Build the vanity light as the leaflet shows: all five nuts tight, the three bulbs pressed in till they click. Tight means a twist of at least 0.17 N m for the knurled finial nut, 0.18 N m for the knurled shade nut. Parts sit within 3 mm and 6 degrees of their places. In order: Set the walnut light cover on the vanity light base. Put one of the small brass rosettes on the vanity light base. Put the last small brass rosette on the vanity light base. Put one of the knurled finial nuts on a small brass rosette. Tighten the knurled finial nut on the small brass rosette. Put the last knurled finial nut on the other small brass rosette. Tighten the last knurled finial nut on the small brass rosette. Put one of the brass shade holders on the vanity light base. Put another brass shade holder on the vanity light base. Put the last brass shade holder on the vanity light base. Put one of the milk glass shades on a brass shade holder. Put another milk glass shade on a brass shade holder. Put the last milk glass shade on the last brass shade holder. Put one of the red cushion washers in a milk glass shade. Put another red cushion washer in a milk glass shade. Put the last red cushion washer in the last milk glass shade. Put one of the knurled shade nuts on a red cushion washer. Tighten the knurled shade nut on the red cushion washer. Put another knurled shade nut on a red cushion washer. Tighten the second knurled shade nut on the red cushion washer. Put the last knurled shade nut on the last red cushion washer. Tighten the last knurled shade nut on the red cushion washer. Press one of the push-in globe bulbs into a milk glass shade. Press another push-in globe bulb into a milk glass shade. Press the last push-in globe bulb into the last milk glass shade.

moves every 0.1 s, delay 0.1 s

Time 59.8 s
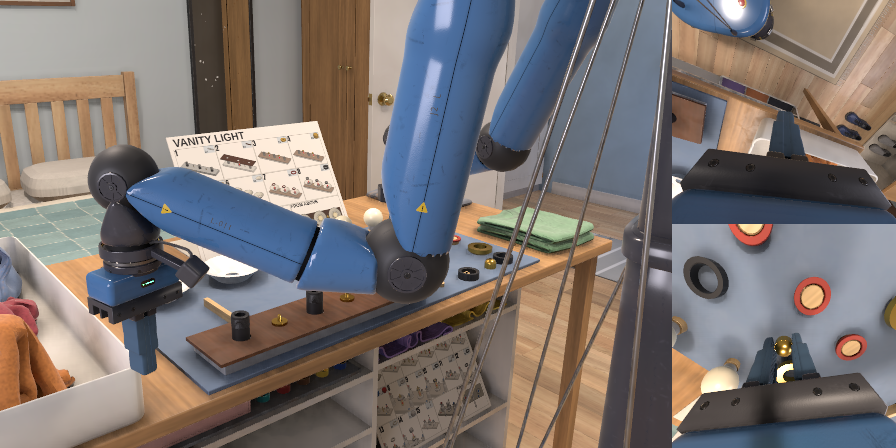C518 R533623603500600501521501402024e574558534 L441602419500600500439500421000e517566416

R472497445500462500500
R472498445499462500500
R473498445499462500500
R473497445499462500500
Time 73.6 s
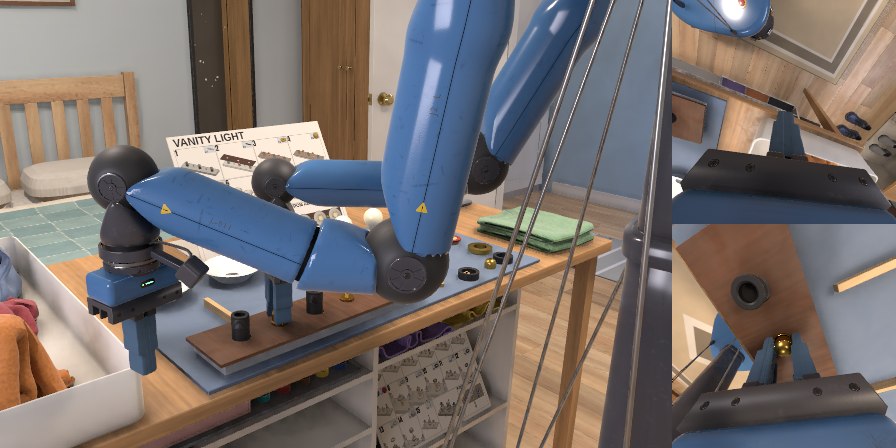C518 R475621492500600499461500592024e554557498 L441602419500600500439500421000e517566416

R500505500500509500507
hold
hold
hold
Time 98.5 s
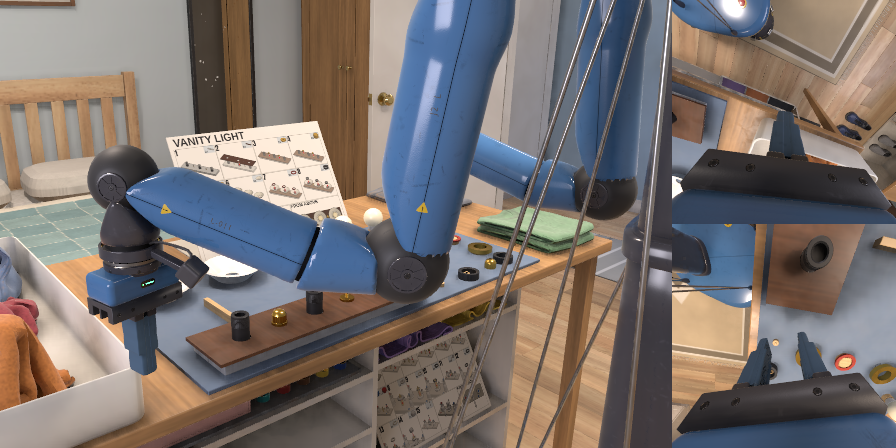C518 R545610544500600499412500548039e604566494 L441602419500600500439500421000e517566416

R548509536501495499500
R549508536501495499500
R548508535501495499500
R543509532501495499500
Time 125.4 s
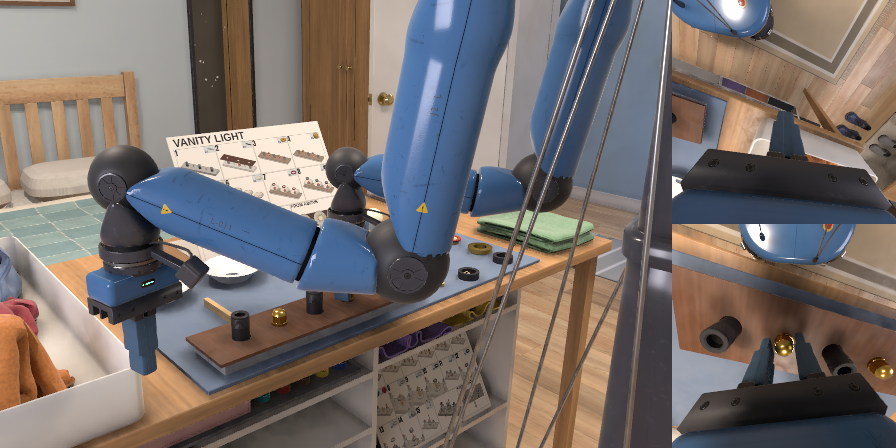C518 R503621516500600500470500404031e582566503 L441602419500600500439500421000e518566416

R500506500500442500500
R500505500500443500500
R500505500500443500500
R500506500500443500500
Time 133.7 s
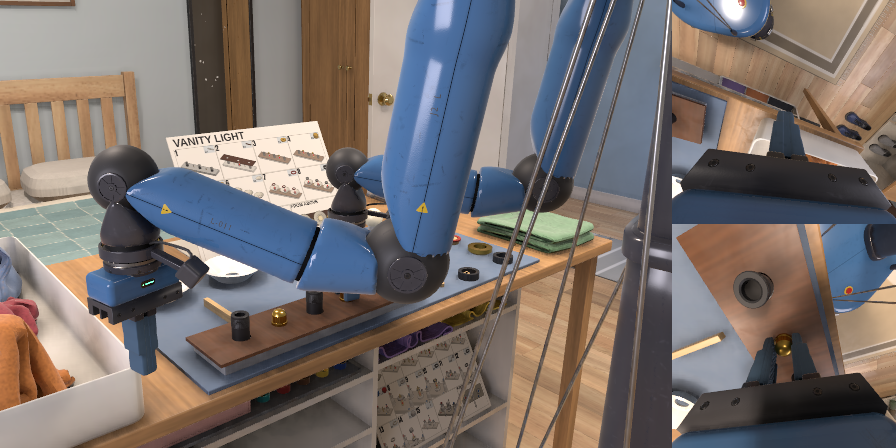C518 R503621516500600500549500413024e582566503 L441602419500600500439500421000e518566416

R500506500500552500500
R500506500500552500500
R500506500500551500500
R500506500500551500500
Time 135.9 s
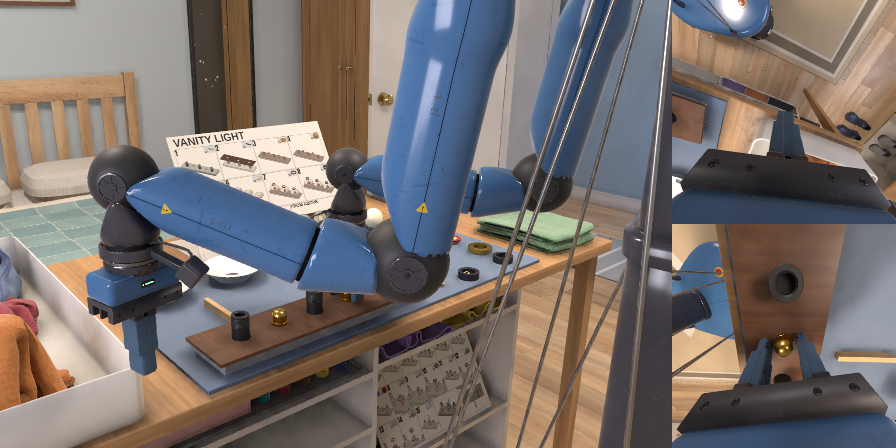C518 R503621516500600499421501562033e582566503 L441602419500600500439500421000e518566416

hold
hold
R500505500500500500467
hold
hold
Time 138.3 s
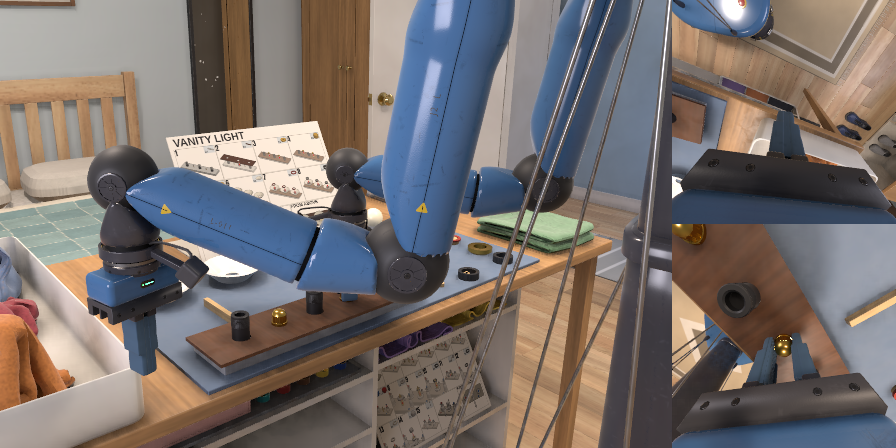C518 R503621516500600500473500596024e582566503 L441602419500600500439500421000e518566416

R500506500500500500509
hold
hold
R500505500
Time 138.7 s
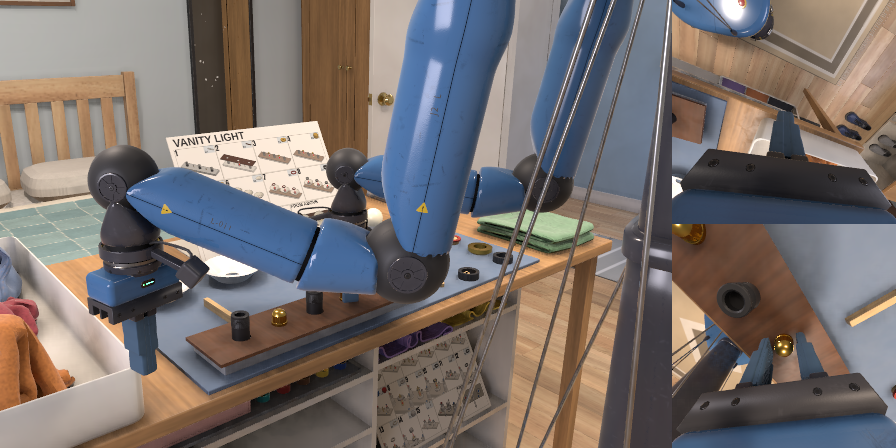C518 R503622516500600500473500596033e582566503 L441602419500600500439500421000e518566416

hold
hold
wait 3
R500506500500477500500
R500506500500453500500
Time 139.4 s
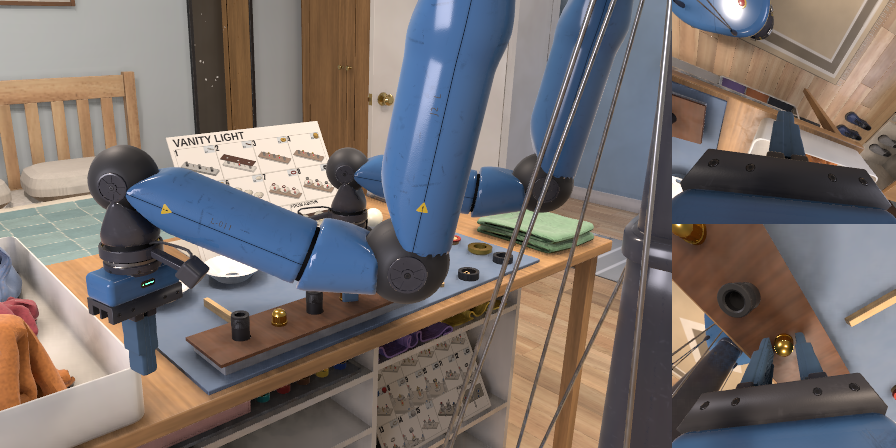C518 R503621516500600500468500595033e582566503 L441602419500600500439500421000e518566416

R500506500500446500500
R500506500500446500500
R500505500500446500500
R500505500500446500500
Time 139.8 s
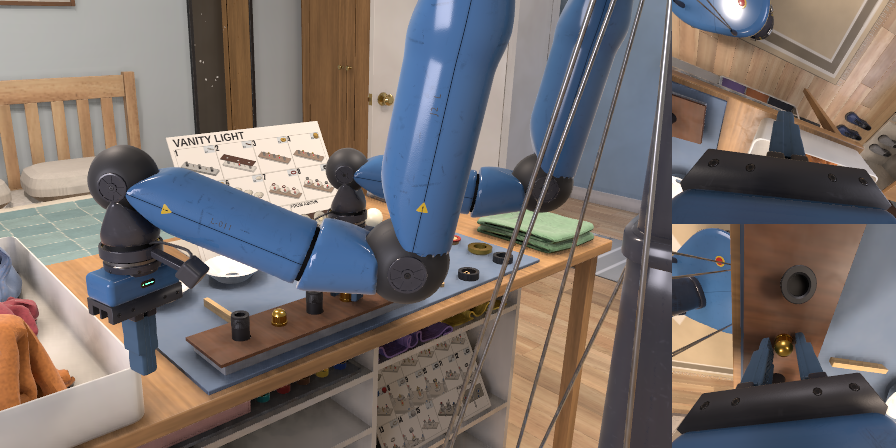C518 R503621516500600500409500541033e582566503 L441602419500600500439500421000e518566416

R500506500500446500500
R501506500500446500500
R501506500500446500500
R500506500500446500500
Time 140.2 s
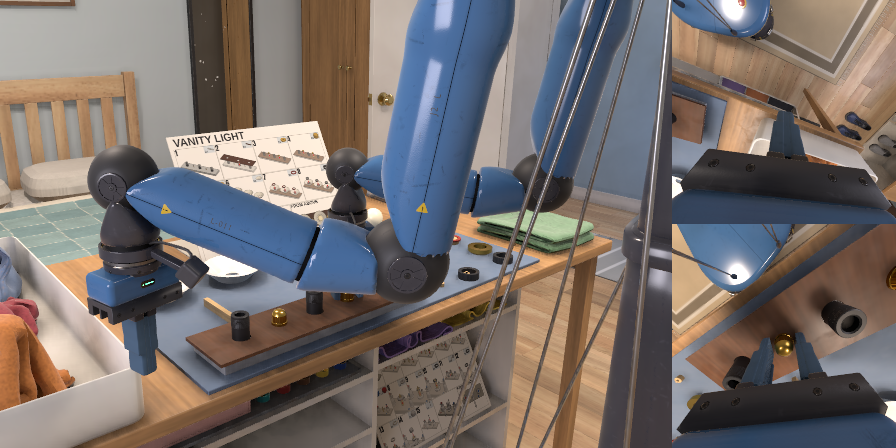C518 R504621516500600500409500459033e582566503 L441602419500600500439500421000e518566416

R500506500500446500500
R500505500500446500500
R500505500500446500500
R500506500500446500500
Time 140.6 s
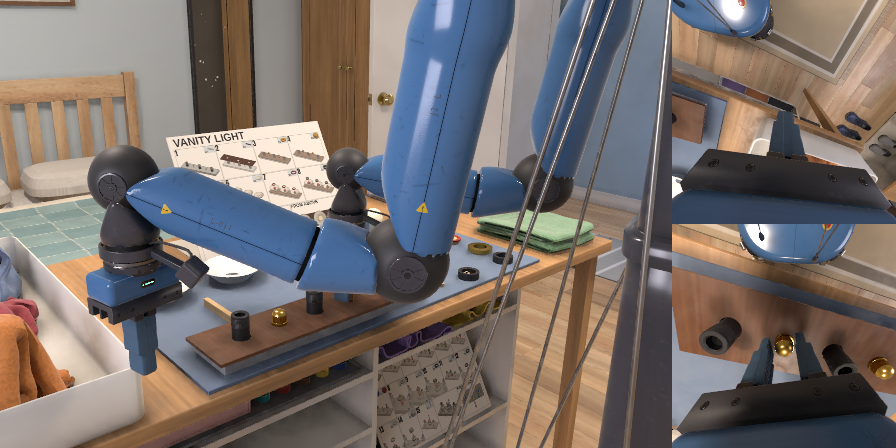C518 R504621516500600500469500405033e582566503 L441602419500600500439500421000e518566416

R500506500500446500500
R500506500500446500500
R500506500500446500500
R500506500501446500500
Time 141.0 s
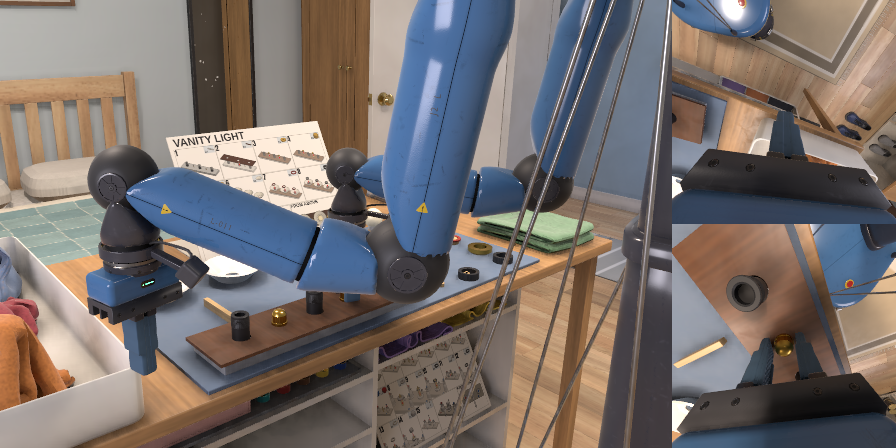C518 R503621516500600500550500413033e582566503 L441602419500600500439500421000e518566416

R500505500501446500500
R500505500500450500467
R500506500500469500500
R500506500500489500500
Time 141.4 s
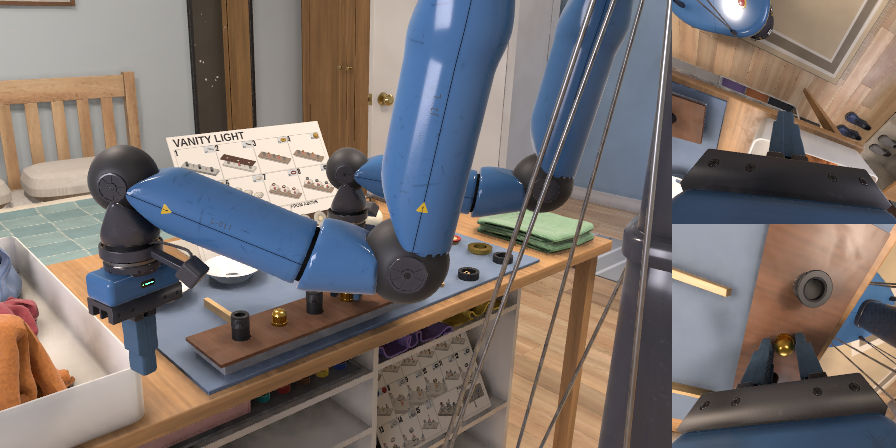C518 R503621516500600500596500471033e582566503 L441602419500600500439500421000e518566416

hold
hold
hold
hold
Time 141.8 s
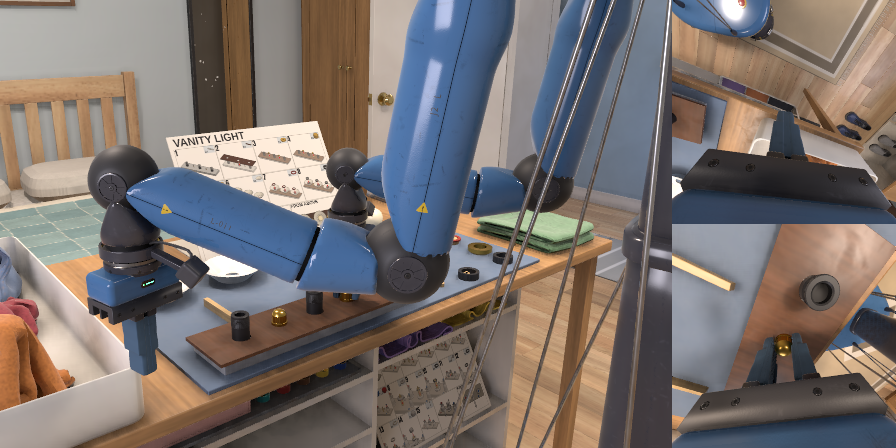C518 R503621516500600500597500476024e582566503 L441602419500600500439500421000e518566416

hold
R500506500500524500500
R500506500500549500500
R500506500500557500500
R500506500500557500500
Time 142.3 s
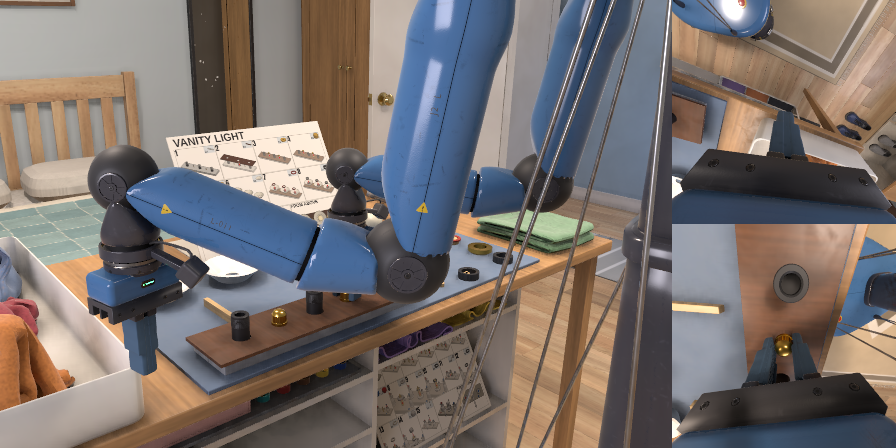C518 R503621516500600500575500434025e582566503 L441602419500600500439500421000e518566416

R500506500500556500500
R500506500500556500500
R500505500500551500500
R500505500500544500500
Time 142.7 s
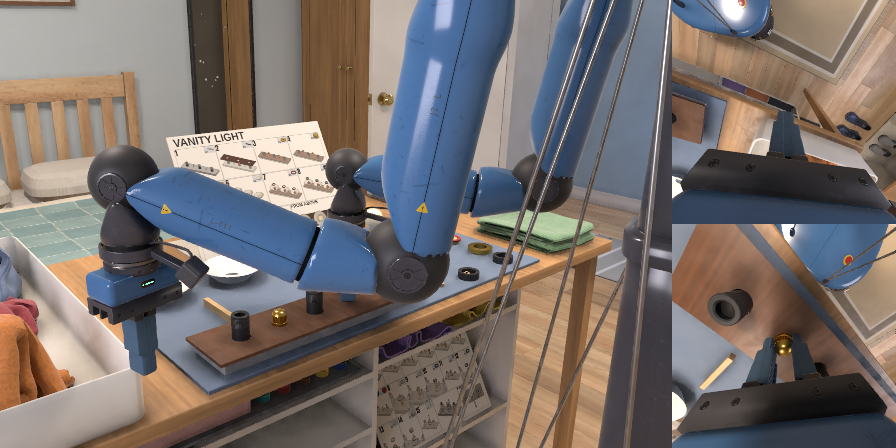C518 R503621516500600500500500400025e582566503 L441602419500600500439500421000e518566416

R500506500500531500500
R501506500500519500500
R501506500500509500500
hold
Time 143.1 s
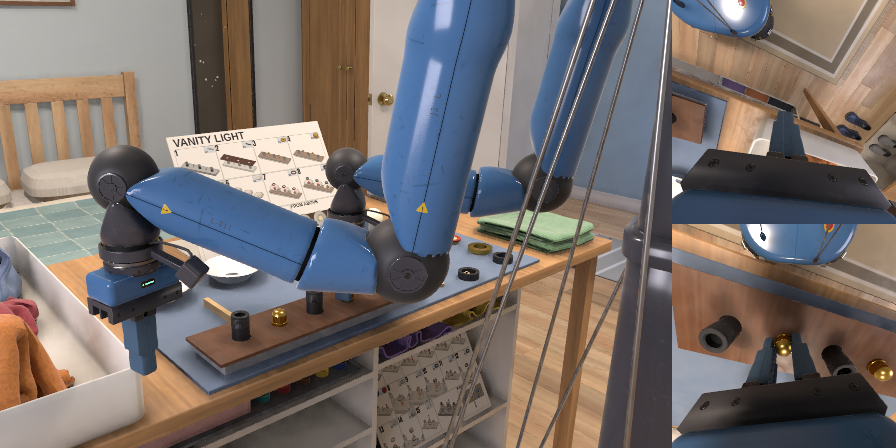C518 R503621516500600500460500408024e582566503 L441602419500600500439500421000e518566416

hold
R500506500500520500500
R500506500500539500500
R500506500500540500500
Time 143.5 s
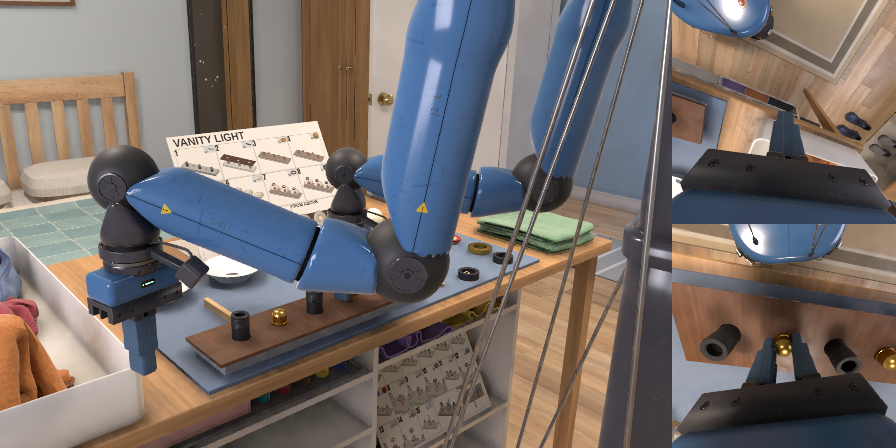C518 R503621516500600500441500419025e582566503 L441602419500600500439500421000e518566416

R500506500500534500500
R500505500500525500500
R500505500501516500500
hold
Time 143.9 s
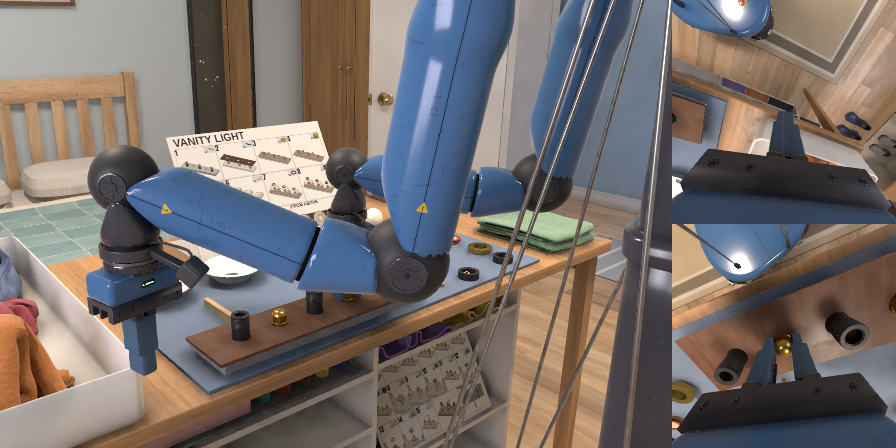C518 R503621516500600500413500451024e582566503 L441602419500600500439500421000e518566416

R500506500500502500500
hold
hold
R500506500500520500500
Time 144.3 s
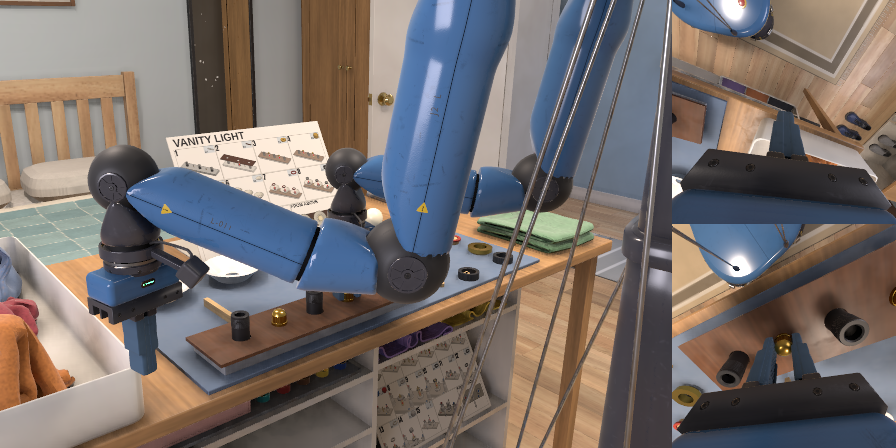C518 R503621516500600500410500456024e582566503 L441602419500600500439500421000e518566416

R500506500500538500500
R500506500500540500500
R500505500500534500500
R500505500500525500500
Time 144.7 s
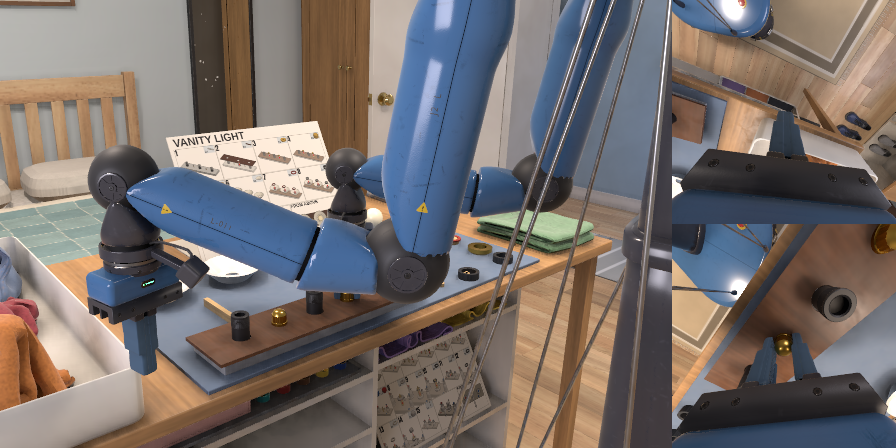C518 R504621516500600500400500498025e582566503 L441602419500600500439500421000e518566416

R500505500500515500500
R500506500500507500500
hold
hold
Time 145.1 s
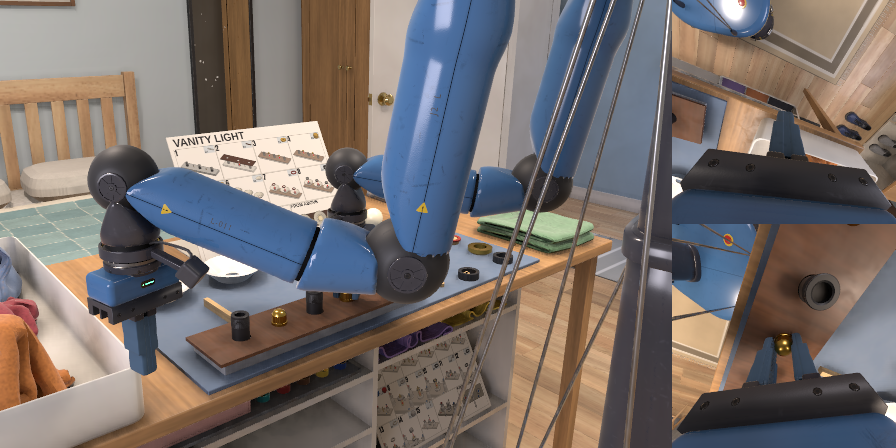C518 R504621516500600500403501524024e582566503 L441602419500600500439500421000e518566416

R500506500500525500500
R500506500500548500500
R500506500500550500500
R500506500500543500500
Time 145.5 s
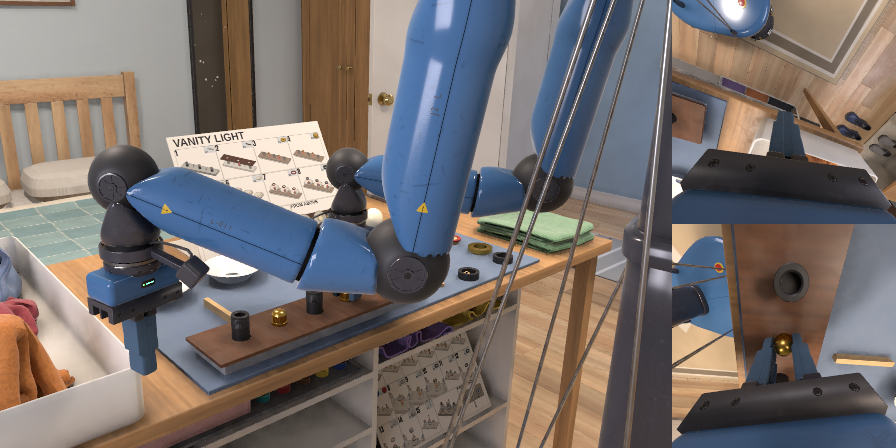C518 R504621516500600500424500565025e582566503 L441602419500600500439500421000e518566416

R500505500500531500500
R500505500500519500500
R500506500500509500500
hold
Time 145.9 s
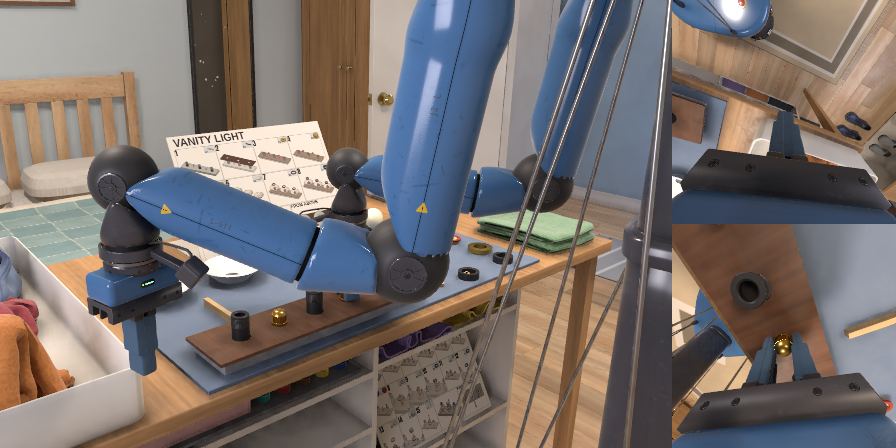C518 R504621516500600500455500589024e582566503 L441602419500600500439500421000e518566416

hold
R500506500500501500514
R500506500500501500509
hold
hold
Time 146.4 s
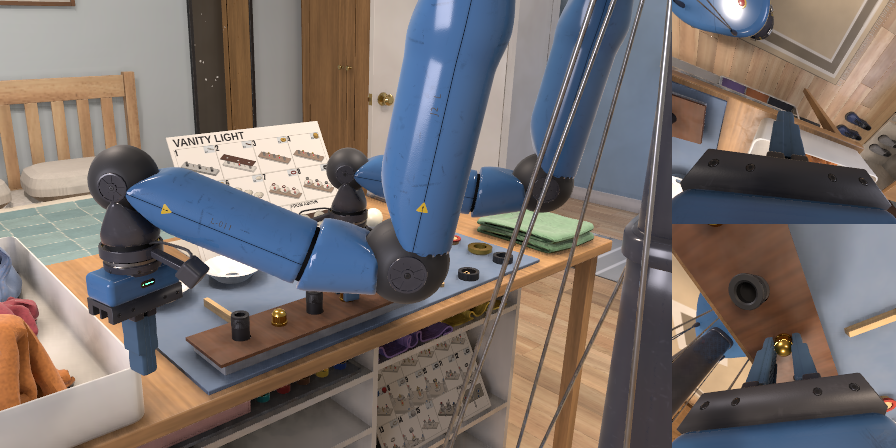C518 R504621516500600500457500590031e582566503 L441602419500600500439500421000e518566416

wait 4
R500505500500500500467
hold
hold
R500506500
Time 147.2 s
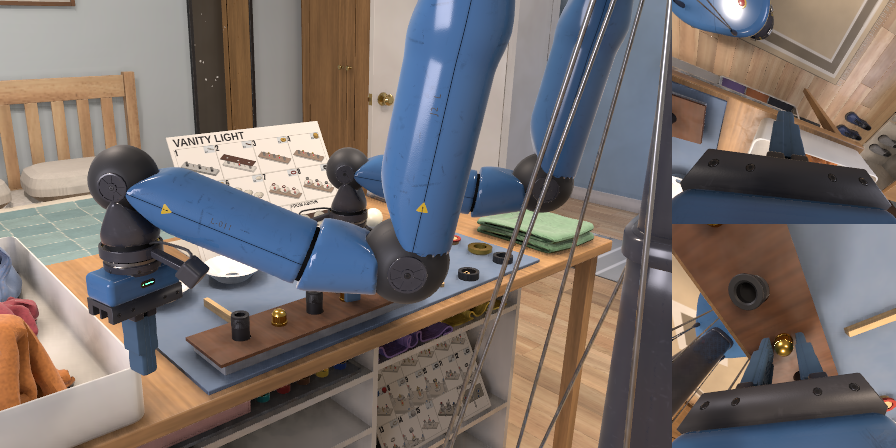C518 R504621516500600500457500590032e582566503 L441602419500600500439500421000e518566416

hold
hold
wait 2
R500506500500507500500
R500506500500515500500
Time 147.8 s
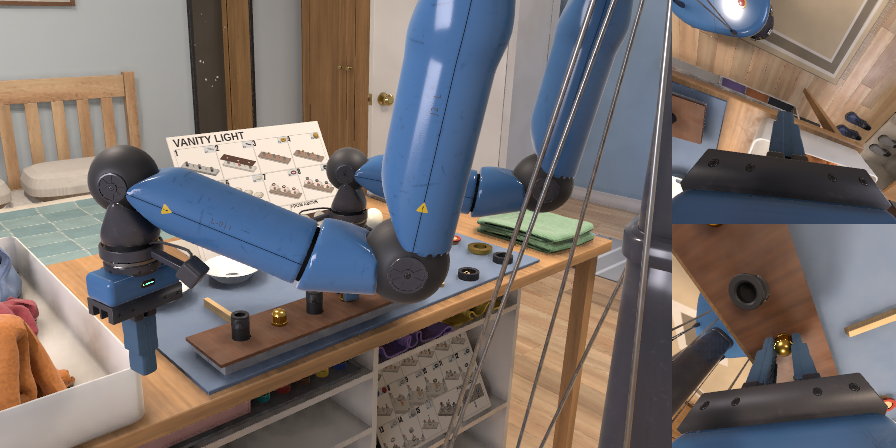C518 R504621516500600500458500591024e582566503 L441602419500600500439500421000e518566416

R500506500500518500500
R500506500500517500500
R500506500500511500500
hold
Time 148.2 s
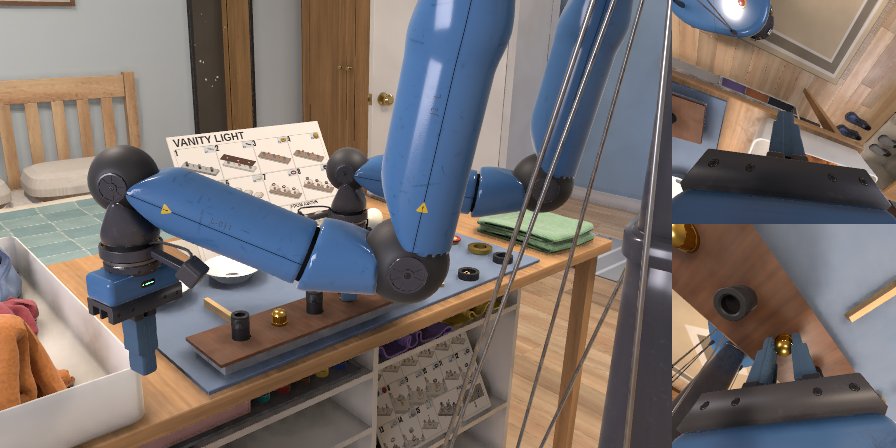C518 R503621516500600500482500598024e582566503 L441602419500600500439500421000e518566416

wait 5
R500506500500500500514
R500506500500500500509
hold
hold
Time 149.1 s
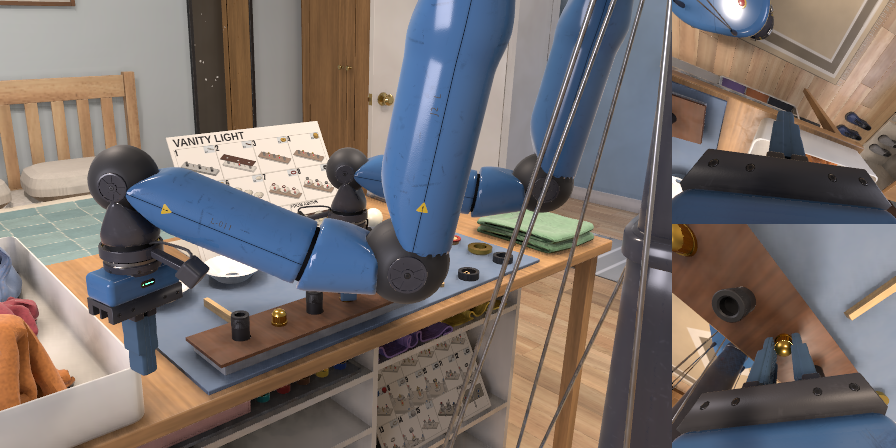C518 R503621516500600500483500599030e582566503 L441602419500600500439500421000e518566416

hold
hold
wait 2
R500506500500500500467
hold
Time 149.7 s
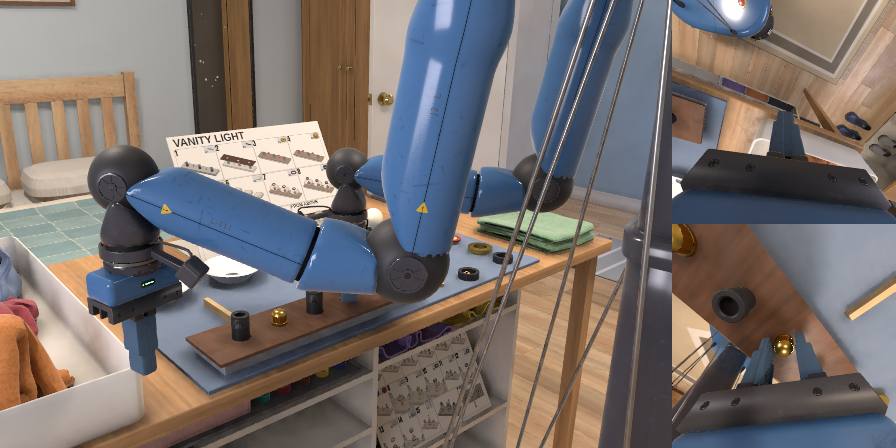C518 R503621516500600500483500599033e582566503 L441602419500600500439500421000e518566416

hold
hold
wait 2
R500506500500505500500
R500506500500509500500
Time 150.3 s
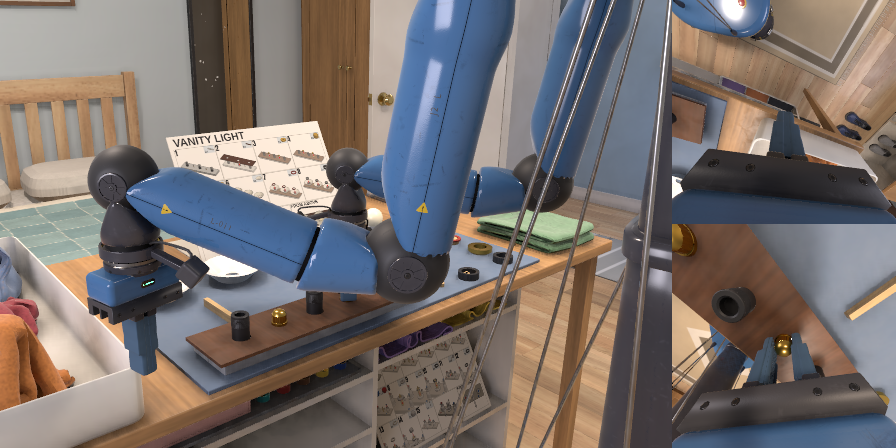C518 R503621516500600500484500599024e582566503 L441602419500600500439500421000e518566416

R500505500500507500500
hold
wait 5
R501506500500501500515
R501506500500501500509
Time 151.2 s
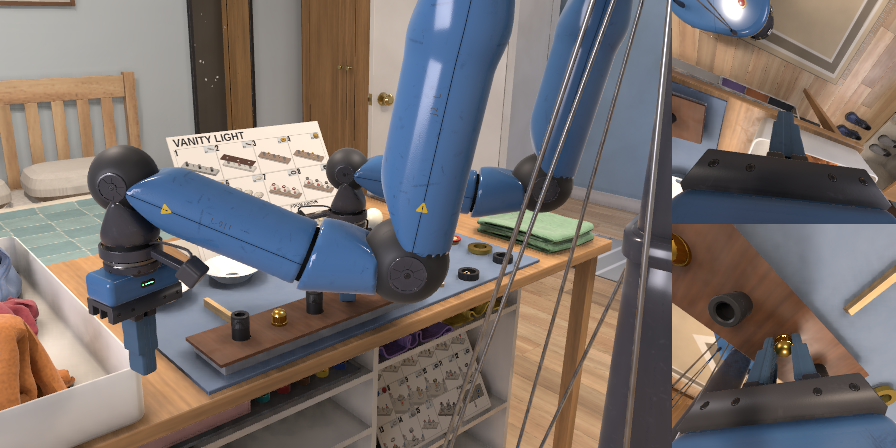C518 R503621516500600500491500600024e582566503 L441602419500600500439500421000e518566416

hold
hold
R500505500
hold
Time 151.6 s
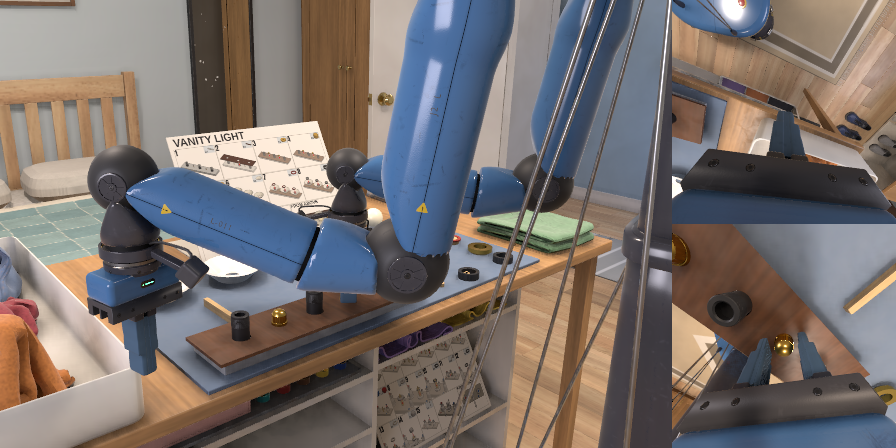C518 R504622516500600500492500600034e582566503 L441602419500600500439500421000e518566416

hold
R500506500
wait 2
R500498500
R501489501500498500537
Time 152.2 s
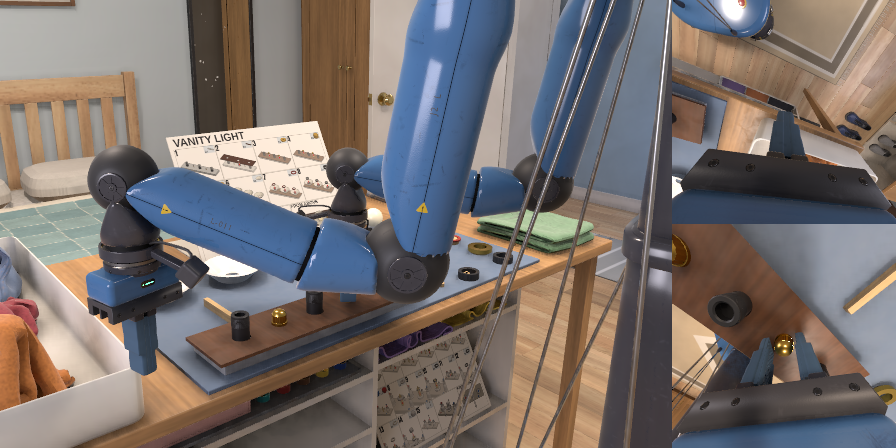C518 R504621516500600500492500600033e582566503 L441602419500600500439500421000e518566416

R501480508500491500500
R503476517500482500500
R504485529500475500500
R506499540500470499500
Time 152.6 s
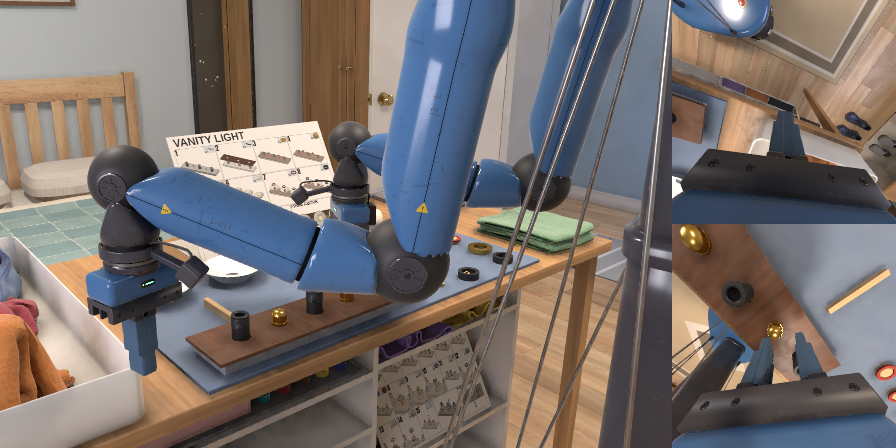C518 R504610522499600500472500596036e582566503 L441602419500600500439500421000e518566416

R508508550500465499500
R509512557500461500500
R509514560501459500500
R509514560501458500500
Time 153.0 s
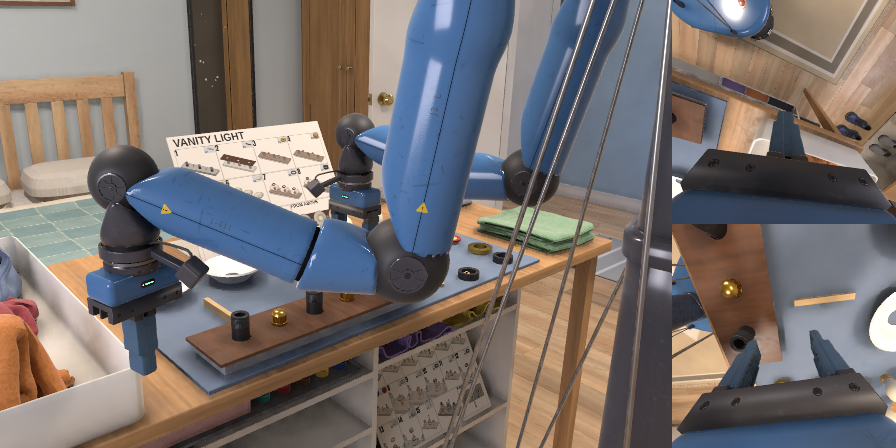C518 R508611545500600499426501567070e579565508 L441602419500600500439500421000e518566416

R509513560501458500500
R509514560501458500500
R509514560501458500500
R509513560501458500500
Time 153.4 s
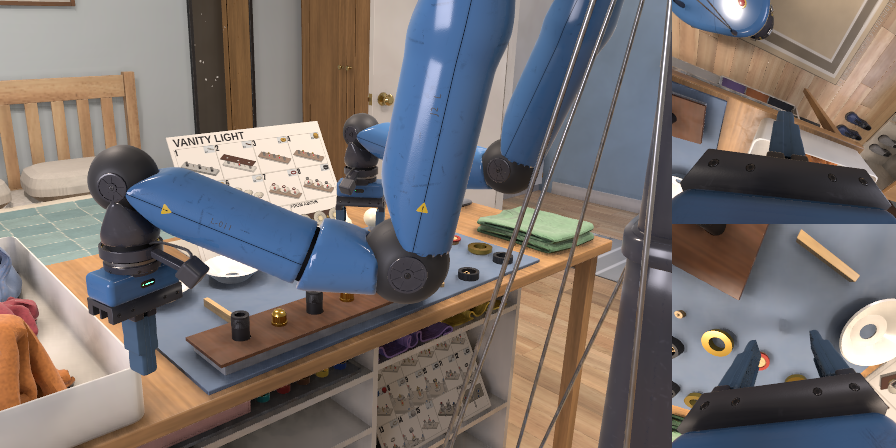C518 R512614571500600499400500508070e573563518 L441602419500600500439500421000e518566416

R509513558500460500500
R508513554500463500500
R506512544501469500500
R505511532501477500500
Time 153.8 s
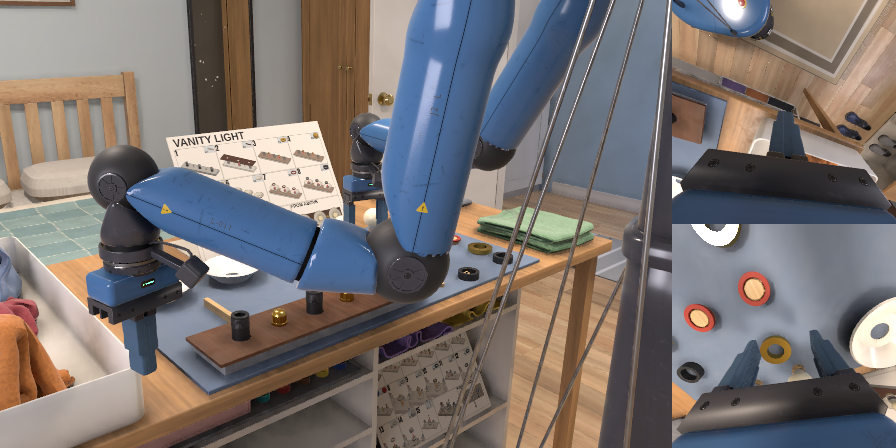C518 R516618596500600499413500452070e567556534 L441602419500600500439500421000e518566416

R503513518501486500500
R501514508501493500500
R500511503
R500507501
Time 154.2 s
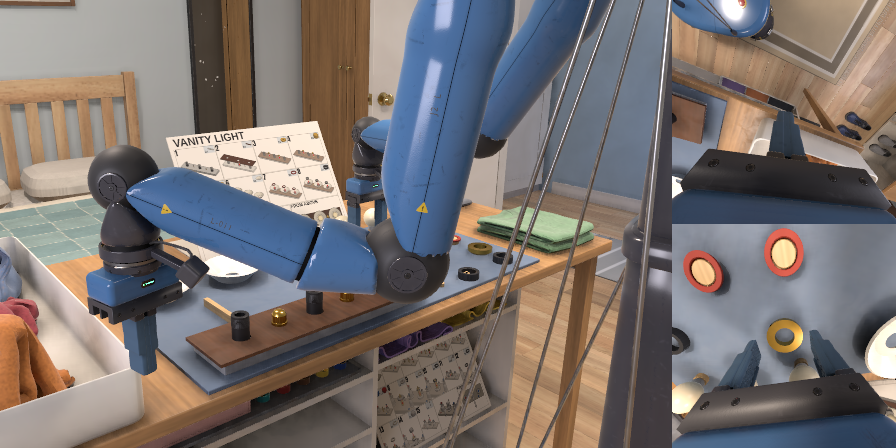C518 R517621603501600500423500436070e565552541 L441602419500600500439500421000e518566416

hold
hold
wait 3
R499515499
R499524499
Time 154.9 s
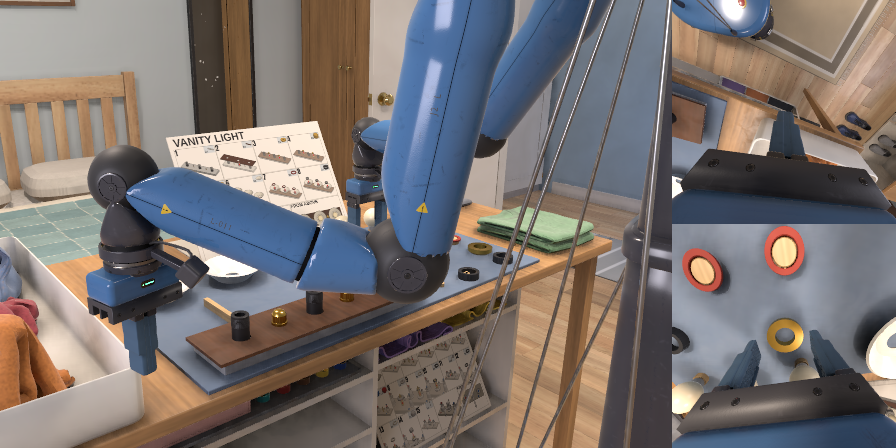C518 R517622604500600500423500436070e565552541 L441602419500600500439500421000e518566416

R500524499
R500520500
R500514500
R500508500
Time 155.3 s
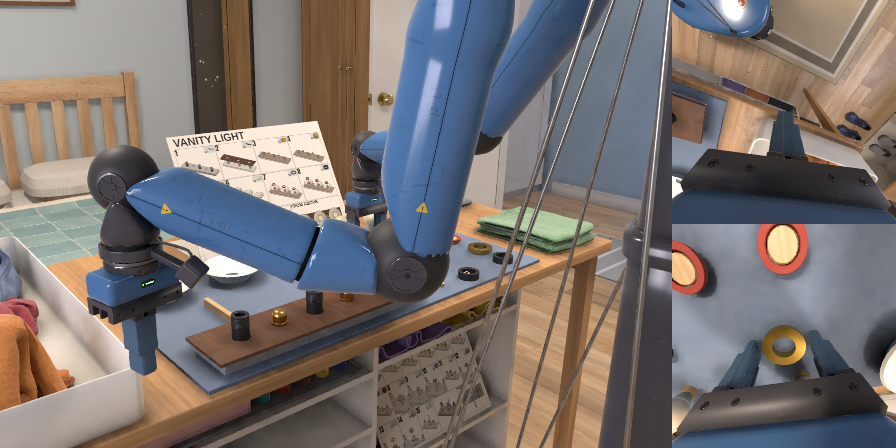C518 R517629603501600500423500436070e563550542 L441602419500600500439500421000e518566416

hold
R500505500500500500460
R500505500500500500460
R500506500500500500460
R500506500500500500460
